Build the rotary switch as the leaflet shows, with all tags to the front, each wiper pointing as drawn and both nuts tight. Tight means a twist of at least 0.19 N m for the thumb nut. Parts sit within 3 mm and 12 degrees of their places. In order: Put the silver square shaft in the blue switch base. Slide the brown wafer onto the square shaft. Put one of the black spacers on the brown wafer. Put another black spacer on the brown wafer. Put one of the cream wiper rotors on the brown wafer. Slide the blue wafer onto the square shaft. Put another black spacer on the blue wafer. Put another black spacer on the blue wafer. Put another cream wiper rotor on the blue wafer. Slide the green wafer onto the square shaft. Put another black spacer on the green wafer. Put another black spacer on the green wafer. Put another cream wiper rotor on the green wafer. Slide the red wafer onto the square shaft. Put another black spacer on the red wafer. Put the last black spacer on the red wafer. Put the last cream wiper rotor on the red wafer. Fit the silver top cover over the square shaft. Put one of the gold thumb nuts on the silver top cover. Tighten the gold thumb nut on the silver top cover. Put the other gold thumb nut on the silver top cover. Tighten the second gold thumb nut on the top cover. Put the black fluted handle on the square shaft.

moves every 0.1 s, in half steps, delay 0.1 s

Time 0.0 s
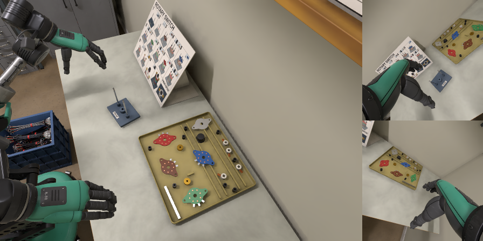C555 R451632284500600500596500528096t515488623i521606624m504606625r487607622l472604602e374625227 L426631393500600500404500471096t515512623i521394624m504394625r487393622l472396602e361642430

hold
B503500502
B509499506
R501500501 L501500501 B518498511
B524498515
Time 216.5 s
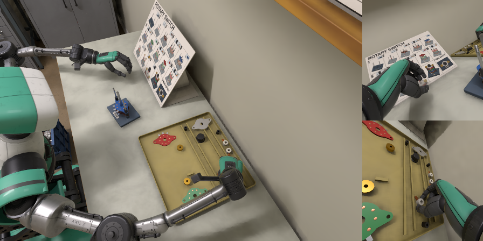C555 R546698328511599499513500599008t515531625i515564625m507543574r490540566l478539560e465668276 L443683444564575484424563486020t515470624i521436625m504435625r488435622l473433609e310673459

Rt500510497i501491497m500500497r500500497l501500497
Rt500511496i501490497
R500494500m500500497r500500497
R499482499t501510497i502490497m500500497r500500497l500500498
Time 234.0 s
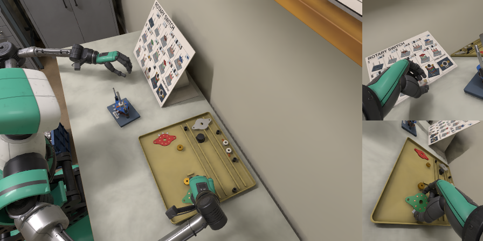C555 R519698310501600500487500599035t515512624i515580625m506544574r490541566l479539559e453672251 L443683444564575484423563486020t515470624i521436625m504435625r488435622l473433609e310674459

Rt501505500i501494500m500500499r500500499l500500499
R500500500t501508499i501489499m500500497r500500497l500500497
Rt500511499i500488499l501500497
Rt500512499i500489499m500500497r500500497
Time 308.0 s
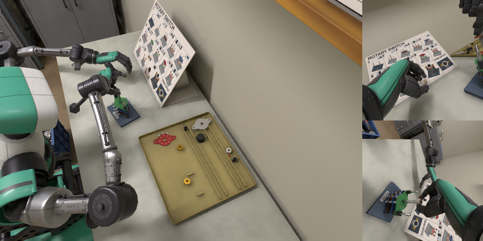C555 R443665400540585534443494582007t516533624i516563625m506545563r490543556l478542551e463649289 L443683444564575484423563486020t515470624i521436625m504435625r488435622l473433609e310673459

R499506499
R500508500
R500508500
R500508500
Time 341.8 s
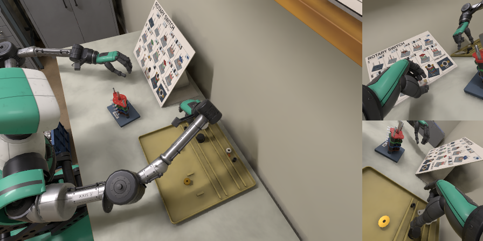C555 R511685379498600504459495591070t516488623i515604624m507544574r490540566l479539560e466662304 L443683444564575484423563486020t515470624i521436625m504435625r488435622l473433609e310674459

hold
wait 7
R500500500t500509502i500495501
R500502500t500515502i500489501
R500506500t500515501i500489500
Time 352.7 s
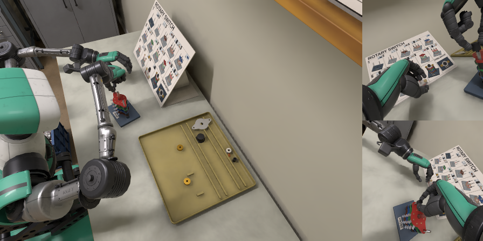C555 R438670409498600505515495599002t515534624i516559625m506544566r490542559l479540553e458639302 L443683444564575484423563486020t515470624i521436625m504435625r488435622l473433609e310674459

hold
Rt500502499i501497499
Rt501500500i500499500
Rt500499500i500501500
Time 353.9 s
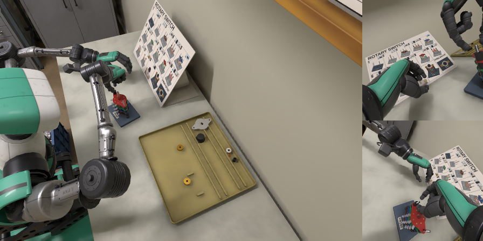C555 R438667409498600505515495599008t516531624i516563626m506545570r490542562l479539556e458638302 L443683444564575484423563486020t515470624i521436625m504435625r488435622l473433609e310674459

R514456494500498497500m500500502r500500502
R534466485500494492500r500500502l500500502e497494489
R556480470500490486500m500500502e504504470
R575492459501486482500r500499501e512518459
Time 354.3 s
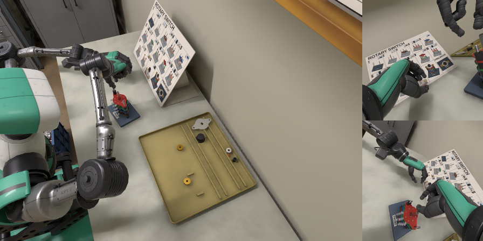C555 R443661407502600505512495599008t516531624i516563626m507545572r490542565l479539559e457637301 L443683445564575484424563486020t515470624i521436625m504435625r488435622l473433609e310674459

R582498454501484479500r500499501e514524453
R582500451501482479500m500499501e512524453
R578498453501484479500
R578502453501486482500m500499501
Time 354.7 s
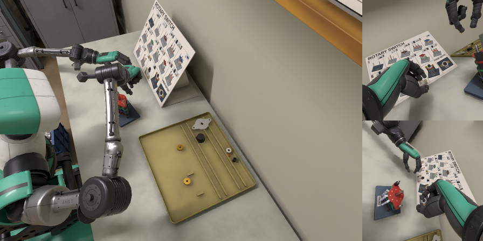C555 R462660396517598507498493600007t516531624i516563626m507544573r490541566l479539559e460643289 L443683444564575484423563486020t515470624i521436625m504435625r488435622l473433609e310674459

R580502451501488484500
R580508451500490486500
R580512454498490487500e503522467
R578516459500490489500e502522469
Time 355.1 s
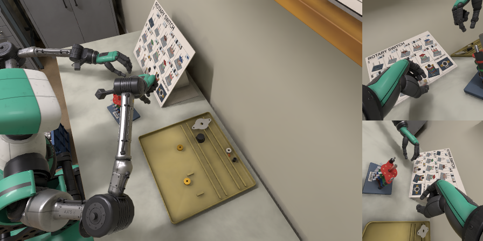C555 R477661387526596509490493599007t516531624i516563626m507543574r490541566l479539559e462648283 L443683444564575484424563486020t515470624i521436625m504435625r488435622l473433609e310674459

R578518459501490487500e502524472
R580524457501490487500e504528473
R581524456501490487500
R580522454501490487500
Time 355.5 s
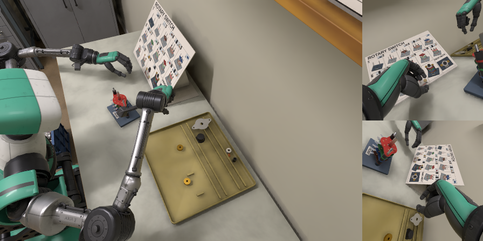C555 R494666379533594512482494598007t516531624i516563626m507543574r490541566l479539559e462653277 L443683445564575484423563486020t515470624i521436625m504435625r488435622l473433609e310674459

R578530453500492486500
R578530456500492486500
R575532456501490487500
R575530456501490487500e501518490
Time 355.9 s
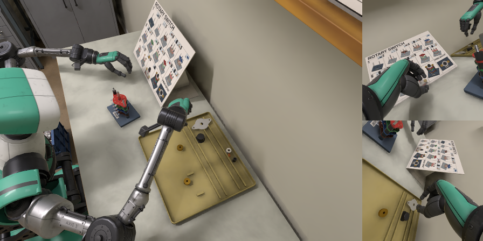C555 R511672370541590515475496597007t516531624i516563626m507543574r490541566l479539559e462659273 L443683444564575484423563486020t515470624i521436625m504435625r488435622l473433609e310674459

R577532457501490487500e501514493
R580530457500492489500
R582530457500492489500
R578522459501492490500
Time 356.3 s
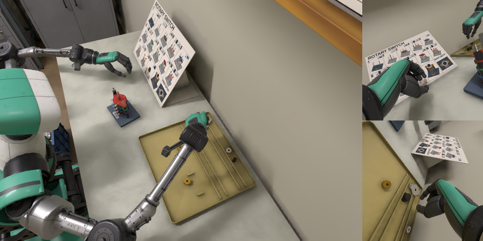C555 R530679360548586519467497594007t516531624i516563626m507543574r490541566l479539559e463664272 L443683445564575484423563486020t515470624i521436625m504435625r488435622l473433609e310674459

R574526454500494492500
R571528457500496494500
R571534460500498494500
R568534463500498494500
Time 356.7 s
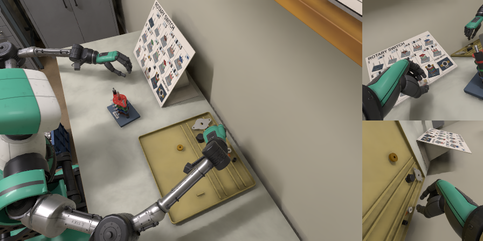C555 R543684352550584521464498593007t516531624i516563626m507543574r490541566l479539559e465666275 L443683444564575484424563486020t515470624i521436625m504435625r488435622l473433609e310674459

R561530465500498494500
R550520471500498494500
R536514479
R521510490
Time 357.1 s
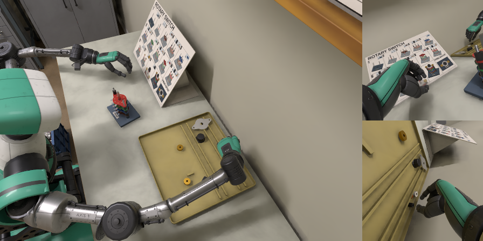C555 R555690345553582522462499592007t516531624i516563626m507543574r490541566l479539559e467668284 L443683444564575484423563486020t515470624i521436625m504435625r488435622l473433609e310674459

R508514497499500499500
R503520500
R501520499e498504493
R499518499
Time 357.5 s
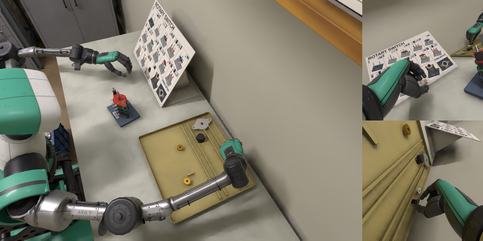C555 R557693345553582522462500592007t516531624i516563626m507543574r490541566l479539559e467669287 L443683444564575484423563486020t515470624i521436625m504435625r488435622l473433609e310674459

R497512500
R499514501
R499508499
R499506499
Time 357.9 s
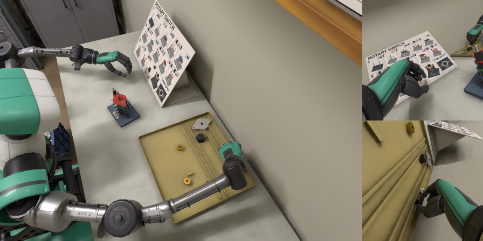C555 R557696345553582522462500592007t516531624i516563626m507543574r490541566l479539559e467670285 L443683444564575484423563486020t515470624i521436625m504435625r488435622l473433609e310674459

hold
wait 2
R500502500t499505500i500495500
R501504499
R501504499i500495500
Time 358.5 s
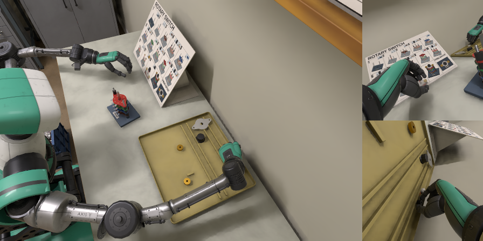C555 R557697344553582522462500592006t515532624i516562626m507543574r490541566l479539559e467670285 L443683444564575484423563486020t515470624i521436625m504435625r488435622l473433609e310674459

Rt500502499
Rt501506498i501493498m500500499r500500499l500501499
Rt502510497i502489496m500500497r500500497l500500498
Rt502512496i502488495l501500497
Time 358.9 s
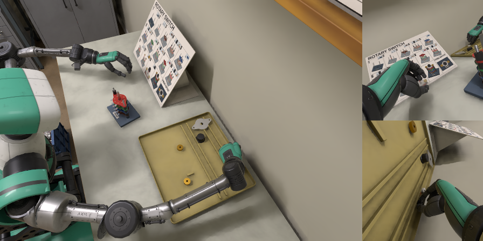C555 R557697344553582522462500592002t515534624i516559626m507543573r490541565l479539559e467671285 L443683444564575484424563486020t515470624i521436625m504435625r488435622l473433609e310674459

Rt502513496i502488496m500500497r500500497l501501497
R499498499i502489496m500500497r500500497l501501497
R499486499t501510497i501491497m500500497
R497472500t501506498i501494498m500500497r500500497l500500498
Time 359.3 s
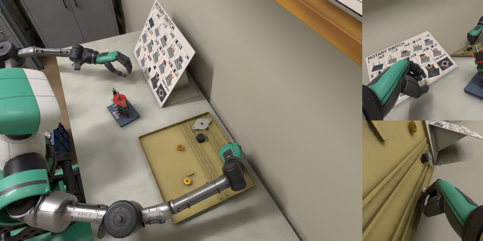C555 R557697344553582522462500592001t515535624i516558625m507544570r490541562l479540556e467671285 L443683444564575484423563486020t515470624i521436625m504435625r488435622l473433609e310674459

R496456502t501505499i501495499m500500497
R492446503500504500500r500501498l500501499
R473440513500508500500
R452442524500512500500r500501500
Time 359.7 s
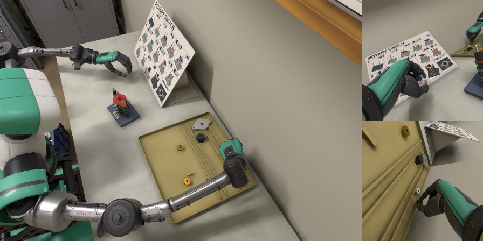C555 R556688345554582521464500593002t515535624i516559626m507544566r490541559l479540553e467666284 L443683444564575484424563486020t515470624i521436625m504435625r488435622l473433609e310674459

R429448534500512500500e481484433
R415456540500512500500
R412466540501512501500
R416472539501512501500t501506498i501493497
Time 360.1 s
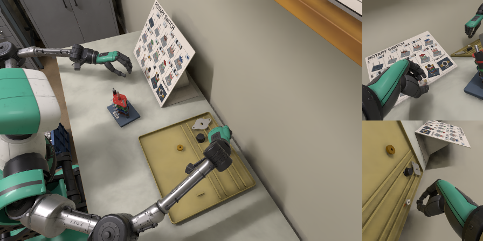C555 R543679351555582516471501596002t515535624i516559626m507544566r490542559l479541553e464664273 L443683444564575484424563486020t515470624i521436625m504435625r488435622l473433609e310674459

R419472536501512501500t501508498i501491497r500500499
R417470537500512500500t500509498i501491497m500501498r500501498l500500499
R416470539500512500500t500510497i501490497l500501498e488476486
R416474539501512501500t501511496i502489496m500501498r499501498
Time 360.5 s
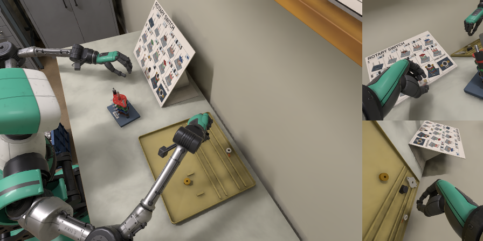C555 R526673358557582511480500598002t516535624i516558626m507544566r490542559l479541553e461662267 L443683444564575484423563486020t515470624i521436625m504435625r488435622l473433609e310674459

R417472540501512501500t501511496i502488496m500500498
R416476542500512503500t501509497i502490496r500501499l500500499
R416476542499512501500t501511497i502489496
R416476539500514500500e498468517
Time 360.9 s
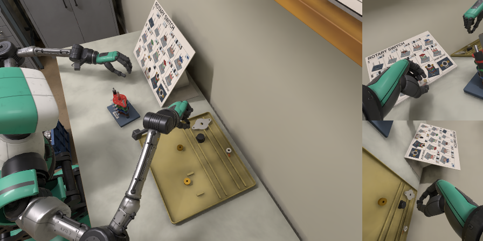C555 R509668366557582507489500599001t515535624i516558625m507545563r490543557l478542551e460657267 L443683444564575484423563486020t515470624i521436625m504435625r488435622l473433609e310673459

R417476537500514500500e496464521
R417478537500512500500e496464527
R417486537499512501500
R415484537500512500500
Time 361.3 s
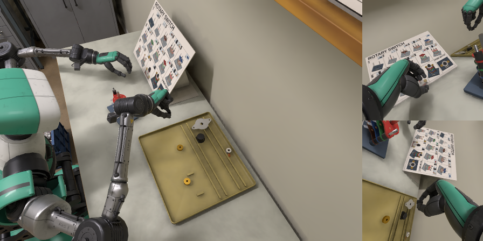C555 R492664374558582501498500600001t515535624i516558625m507545563r490543556l478542551e459651271 L443683444564575484423563486020t515470624i521436625m504435625r488435622l473433609e310675459

R415486537500514500500
R416488539501514501500
R420490537501512501500
R423492534500514500500t501509497i501490497r499500499e487456551
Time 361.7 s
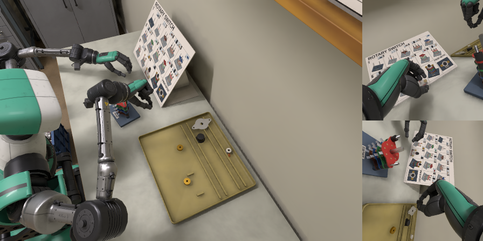C555 R474661382557582495508500600001t515535624i516558625m507545563r490543556l478542551e459643280 L443683444564575484424563486020t515470624i521436625m504435625r488435622l473433609e310675459

R424494533500520500500t501511497i501489497e484456560
R424496530500526500500t501510497i501490497e488466574
R431502528499526501500t501506498i501493498e488476577
R443502528500522500500t501507498i501492497m500500501r500500501l500500501
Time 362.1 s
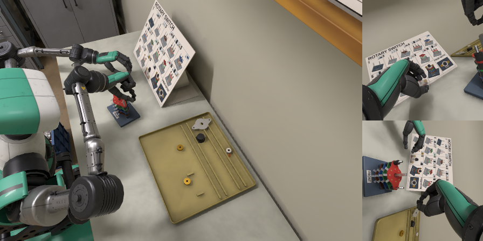C555 R458660388556582488522500598001t515536624i516558626m507545563r490543556l478542551e456635292 L443683444564575484424563486020t515470624i521436625m504435625r488435622l473433609e310674459

R458510521500512500500t501506499i501493498
R473514513t501505498i501495498m500500502r500499502l501500502
R487516505m500500502l501499502
R496516502500500500500m500500502r500499502
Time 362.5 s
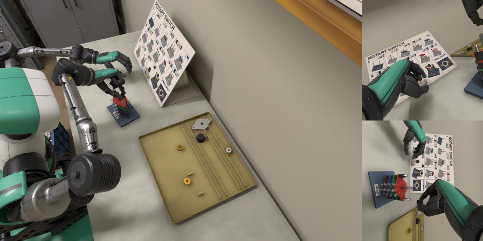C555 R449661393554582482532500595002t516535625i516559626m507544564r490543557l478542552e453632303 L443683445564575484423563486020t515470624i521436625m504435625r488435622l473433609e310674459

R499516501t500505499
R499514501
R500510500
R500506500
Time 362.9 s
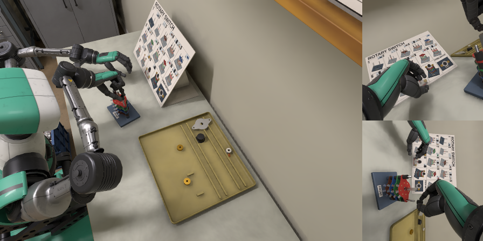C555 R449665393554582482532500595002t516535624i516559625m507544566r490542559l478541553e454633303 L443683444564575484423563486020t515470624i521436625m504435625r488435622l473433609e310674459

R500504500
hold
R500502500
hold
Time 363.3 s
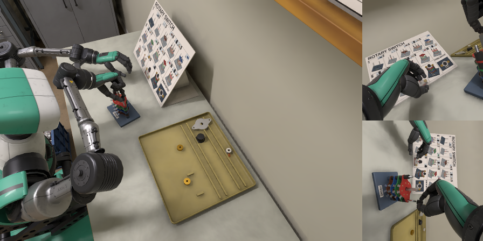C555 R449666393554582482532500595002t516535624i516559625m507544566r490542559l478541553e454633303 L443683444564575484424563486020t515470624i521436625m504435625r488435622l473433609e310674459

hold
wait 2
R496500502
hold
R497500500
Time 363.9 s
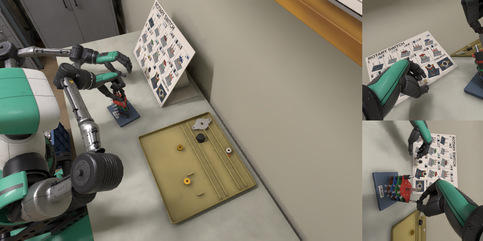C555 R448666393554582482531500595002t516535624i516559625m507544566r490542559l478541553e454633304 L443683444564575484423563486020t515470624i521436625m504435625r488435622l473433609e310674459

R499500499
hold
R499502499
hold
R500504500
hold
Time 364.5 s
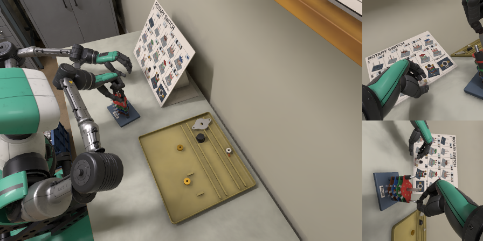C555 R448667393554582482531500595002t516535624i516559625m507544566r490542559l478541553e454633304 L443683444564575484423563486020t515470624i521436625m504435625r488435622l473433609e310674459

R497504500
R497504500
R497506500
R500508500
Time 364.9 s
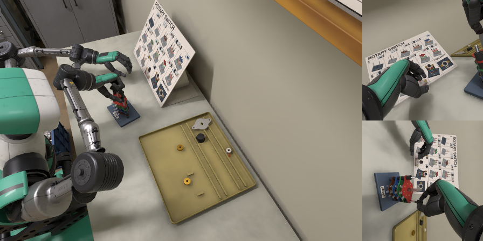C555 R448668393554582482531500595002t516535624i516559625m507544566r490542559l478541553e454634304 L443683444564575484423563486020t515470624i521436625m504435625r488435622l473433609e310674459

R500508500
R501506499
hold
hold
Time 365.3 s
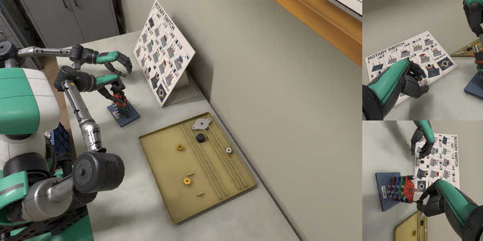C555 R448669393554582482531500595002t516535624i516559625m507544566r490542559l478541553e455634304 L443683444564575484423563486020t515470624i521436625m504435625r488435622l473433609e310674459

hold
Rt500503499i500497499
Rt499500500i500499500
Rt500499500i500501500
Rt500498500i500502500
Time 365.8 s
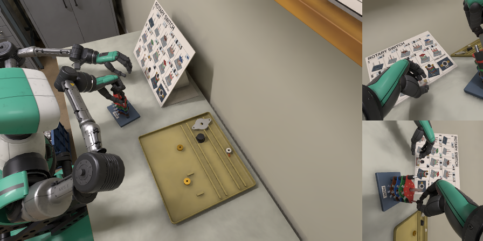C555 R448669393554582482532500595003t515534624i516559625m507544566r490542559l478541553e455634304 L443683444564575484423563486020t515470624i521436625m504435625r488435622l473433609e310674459

Rt501498500i500502500
Rt501497500i500503500
Rt500494500i499506500m500500502r500500502l500500502
Rm499501503r500499505l501498503
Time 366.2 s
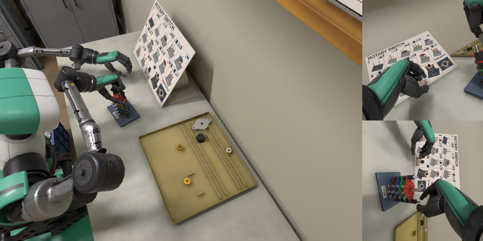C555 R448669393554582482532500595006t516532625i516561626m507544566r490542559l478541553e455634304 L443683444564575484423563486020t515470624i521436625m504435625r488435622l473433609e310674459

Rm499499507l501498503
Rr500498503l501498503
Rr500500502l500500502
Rm500500502r500500502
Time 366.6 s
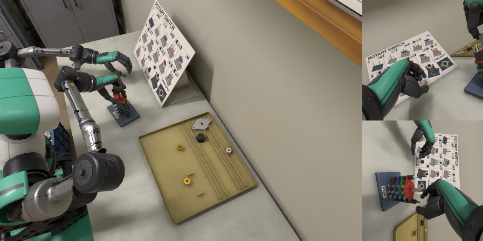C555 R448669393554582482531500595014t515527624i515567626m506543572r490541564l479538557e455634304 L443683444564575484423563486020t515470624i521436625m504435625r488435622l473433609e310674459

R499492499r500500502l500500501
R499478499l500500501
R504466496m500500501l500500501e491488492
R517460494500498500500e494490483
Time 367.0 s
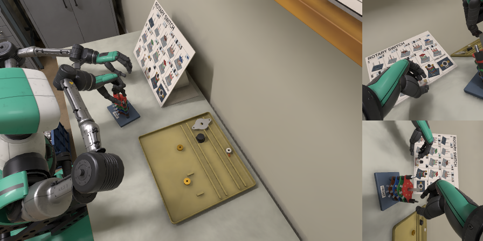C555 R448667393554582482532500595014t515527625i515567626m506543574r490540566l479538559e455634304 L443683444564575484423563486020t515470624i521436625m504435625r488435622l473433609e310674459

R531468488500490500500
R541482483500480503500
R541496481499472504500
R535498484500468503500
